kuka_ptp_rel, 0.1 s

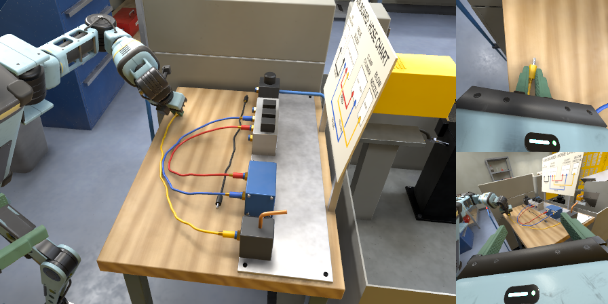R joints 72 28 -6 125 -84 69 -20, 471 -106 259, 22 97 -7, 97 -22 6, 110. L joints 107 99 -84 130 -124 101 122, 334 574 16, -2 59 -81, 100 2 0, 13. Torso joints 293. Base. Camera 920 -319 700, -32 71 -63, 91 41 1

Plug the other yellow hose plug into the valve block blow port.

L: PTP_REL {A1 3.46, A2 0.47, A3 -1.21, A4 0.59, A5 0.29, A6 0.81, A7 -2.62}
L: GRIP(0.0)
